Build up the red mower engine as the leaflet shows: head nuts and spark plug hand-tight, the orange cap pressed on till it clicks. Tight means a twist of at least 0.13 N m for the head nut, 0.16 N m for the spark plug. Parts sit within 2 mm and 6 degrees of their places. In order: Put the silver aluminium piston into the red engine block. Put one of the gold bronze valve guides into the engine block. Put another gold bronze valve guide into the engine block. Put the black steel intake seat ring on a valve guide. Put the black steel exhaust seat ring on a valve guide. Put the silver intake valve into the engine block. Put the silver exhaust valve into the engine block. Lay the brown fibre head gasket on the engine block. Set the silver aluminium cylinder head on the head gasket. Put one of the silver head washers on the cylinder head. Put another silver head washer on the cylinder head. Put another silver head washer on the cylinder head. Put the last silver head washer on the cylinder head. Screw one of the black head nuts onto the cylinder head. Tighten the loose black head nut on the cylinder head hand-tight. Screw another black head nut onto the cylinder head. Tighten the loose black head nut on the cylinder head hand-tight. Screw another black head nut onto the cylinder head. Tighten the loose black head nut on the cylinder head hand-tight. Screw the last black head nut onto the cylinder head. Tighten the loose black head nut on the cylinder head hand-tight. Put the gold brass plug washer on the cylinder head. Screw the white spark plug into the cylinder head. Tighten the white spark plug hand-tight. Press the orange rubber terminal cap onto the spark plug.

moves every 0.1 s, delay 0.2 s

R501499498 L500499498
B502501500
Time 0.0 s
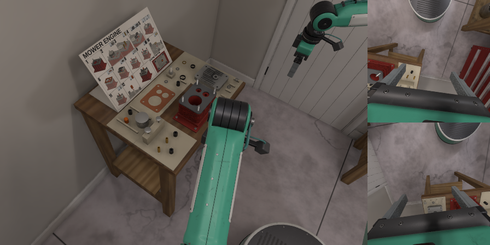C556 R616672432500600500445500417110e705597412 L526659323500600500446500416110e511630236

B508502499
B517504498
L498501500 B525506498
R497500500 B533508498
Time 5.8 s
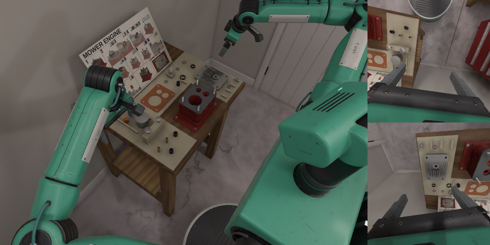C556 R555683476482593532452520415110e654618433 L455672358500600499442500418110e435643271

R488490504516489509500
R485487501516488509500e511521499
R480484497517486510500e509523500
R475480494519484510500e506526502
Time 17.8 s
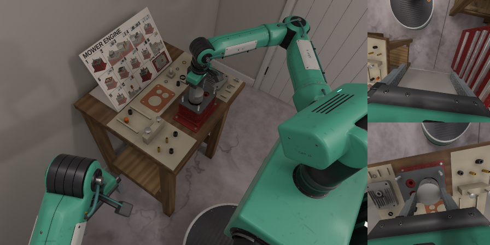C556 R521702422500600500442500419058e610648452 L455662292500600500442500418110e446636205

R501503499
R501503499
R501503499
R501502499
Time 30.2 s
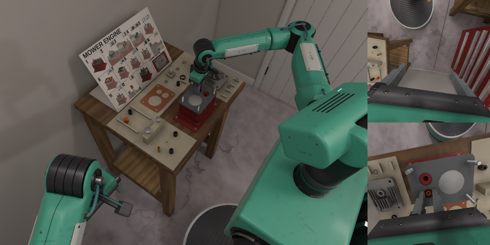C556 R526714436500600500442500419018e617653452 L455662292500600500442500418110e446636205

hold
R500492499
R499486497
R492482487
R483481475500500500508
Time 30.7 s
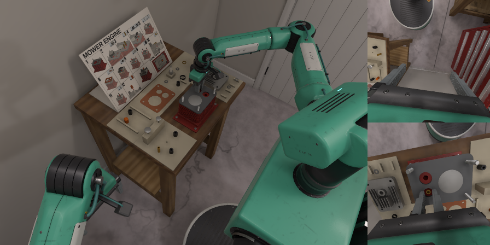C556 R525712436500600500442500419018e617653452 L455662292500600500442500418110e446636205

R474483462e463492502
R469489453e452492500
R467503451
R468516451
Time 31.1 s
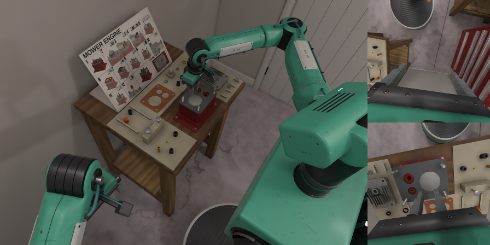C556 R516705424500600500441500419026e608650452 L455662292500600499442500418110e446636205

R469522453
R469523453
R469524453
R469523453e449512482
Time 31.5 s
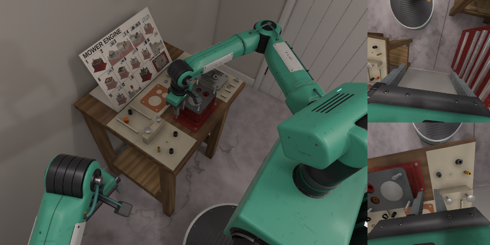C556 R504711405501600500441500419026e585652450 L455662292500600500442500418110e446636205

R469523453e449510478
R471522457e454514476
R478520468e466514480
R488517482
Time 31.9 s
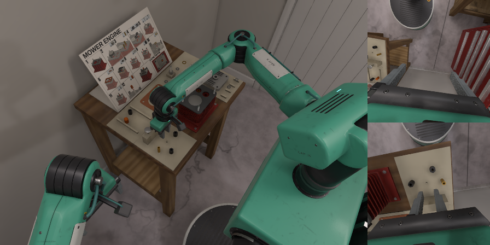C556 R488723381501600500442501419026e561657442 L455662292500600500442500418110e446636205

R496510492
hold
hold
hold
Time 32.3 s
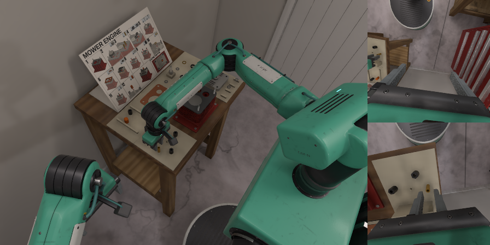C556 R482729374501600500441500419026e551662435 L455662292500600500442500418110e446636205

hold
hold
R502499501
R502499502
hold
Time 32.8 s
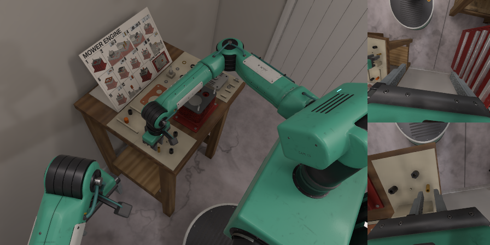C556 R482729374500600500442500419026e551662435 L455662292500600500442500418110e446636204

hold
hold
R502505499
R503510499
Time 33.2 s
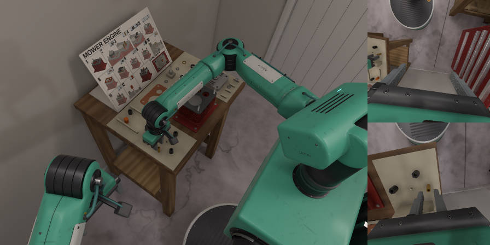C556 R483729374500600500442500419026e552662436 L455662292500600500442500418110e446636205

R503510500
R502508500
R501505500
R501503500
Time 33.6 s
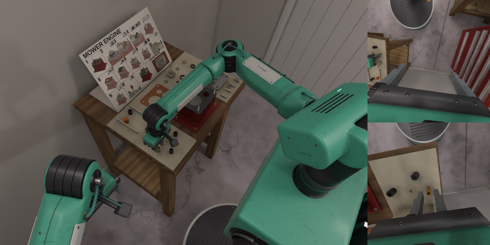C556 R483733374500600500442500419026e552664436 L455662292500600500442500418110e446636205

hold
hold
R501499500500500500474
hold
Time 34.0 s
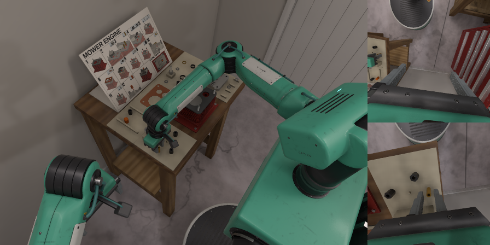C556 R483735374500600500442500419026e552665435 L455662292500600500442500418110e446636205

hold
hold
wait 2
R502493500
R502486500
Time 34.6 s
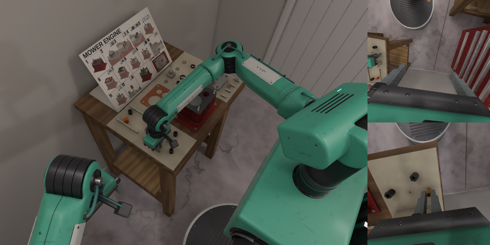C556 R483735374501600500442500419011e552665435 L455662292500600500442500418110e446636205

R501486500
R503488503
R514480515
R527472529
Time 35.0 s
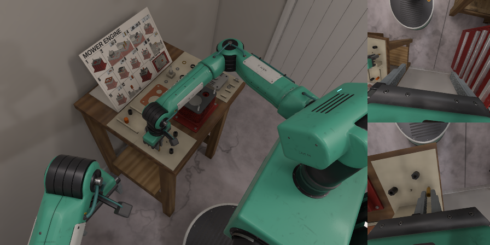C556 R483730374500600500442500419011e552663436 L455662292500600500442500418110e446636205

R534471537
R537472540
R537473539
R537474540
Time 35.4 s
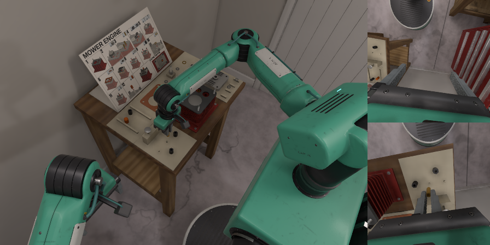C556 R494719387500600500442500419011e565657443 L455662292500600500442500418110e446636205

R537476541
R538479542e554490509
R539485543e556492506
R539492543e554496502
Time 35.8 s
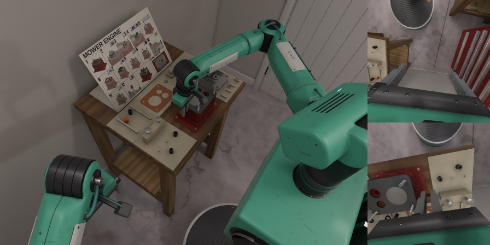C556 R510708405500600500442500419011e588652451 L455662292500600500442500418110e446636204

R539497542e553501499
R536499540e547501496
R527504530
R517507518
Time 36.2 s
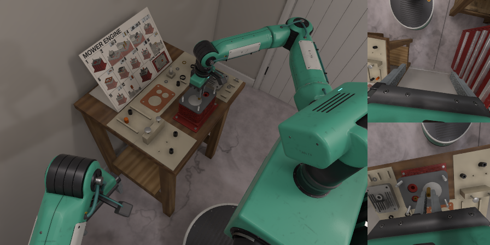C556 R527705424500600499442499419011e613650452 L455662292500600500442500418110e446636204

R508506508501500500500
hold
hold
hold
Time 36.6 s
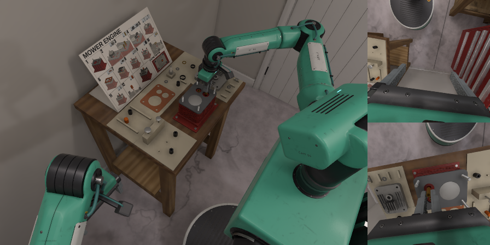C556 R533708432500600500442500419011e624651451 L455662292500600500442500418110e446636205

hold
hold
R500499498
hold
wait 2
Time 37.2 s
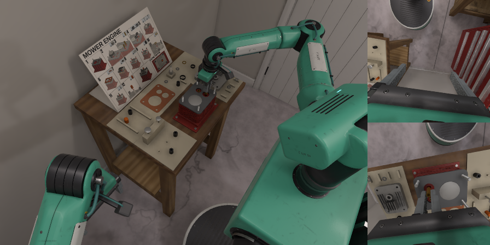C556 R533707431500600500442500419011e624651451 L455662292500600500442500418110e446636205

R501501499
R501503499
R501504499
R501503499
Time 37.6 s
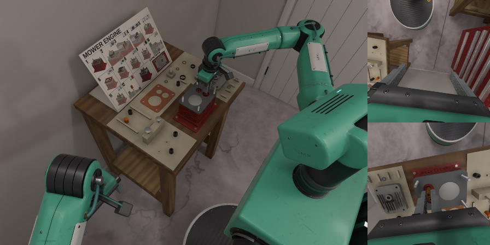C556 R533708431500600500442500419011e624651451 L455662292500600500442500418110e446636205

R501503499
R501503499
hold
hold
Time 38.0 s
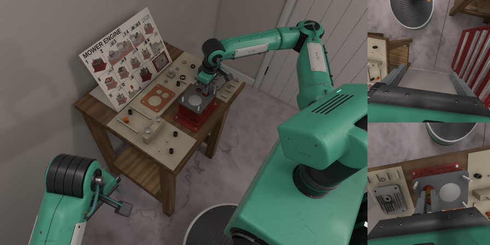C556 R533710431500600500442500419011e624651451 L455662292500600500442500418110e446636205

hold
R501501500
hold
R502500500
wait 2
R500500500
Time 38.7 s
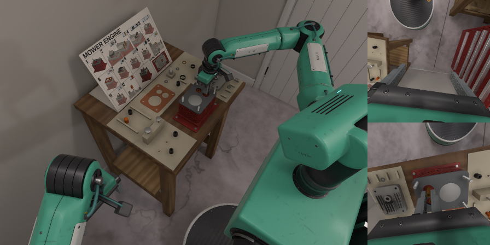C556 R533710431500600500442500419011e624651451 L455662292500600500442500418110e446637205

hold
R501500499
hold
hold
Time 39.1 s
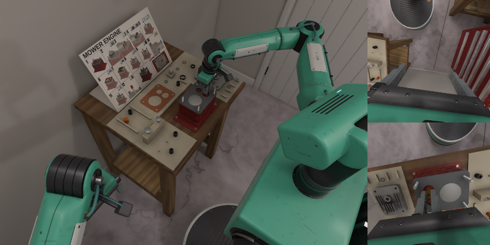C556 R533710431500600500442500419011e624652451 L455662292500600500442500418110e446636205

hold
R501503499
R501507499
R501508499
R500507499
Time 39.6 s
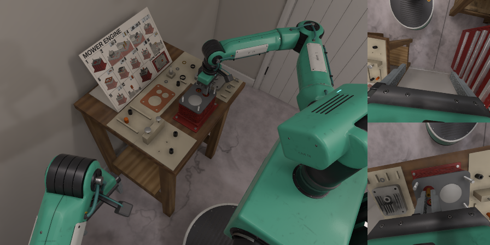C556 R533711431500600500442500419011e624652451 L455662292500600500442500418110e446636205

R500504499
R501501499500500500514
R501500499500500500507
hold
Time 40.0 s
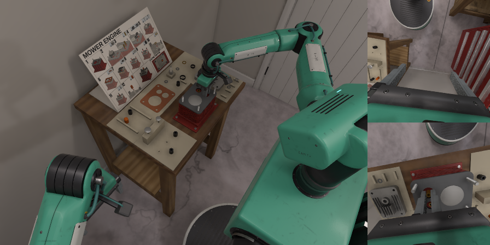C556 R533714431500600500442500419011e624653451 L455662292500600500442500418110e446636205

hold
hold
hold
R501493499
R500486502500501500500
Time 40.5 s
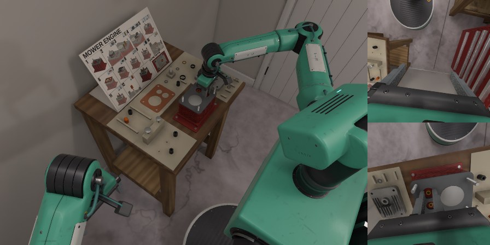C556 R533714431500600500442500419018e624653451 L455662292500600500442500418110e446636205

R495480512500506500500
R488478526500512500524
R481481540500518500500
R477490549500523500500e479494503
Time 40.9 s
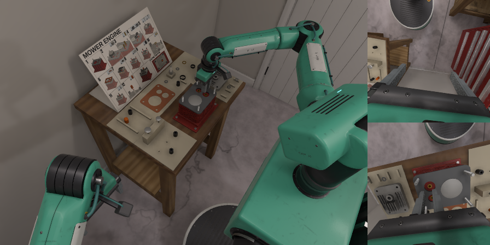C556 R531708435500600500436500423018e624652451 L455662292500600500442500418110e446636205

R476509549500523500500
R478527545501521500500
R481539543501520500500
R481541541501519501500
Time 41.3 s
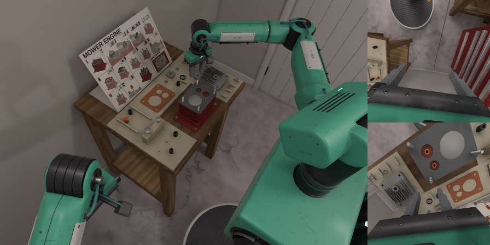C556 R521708455501600499415500447042e616650452 L455662292500600499442500418110e446636205

R481542540501519501500
R483540537501518501500
R488534527501513500500
R493525516501507500500
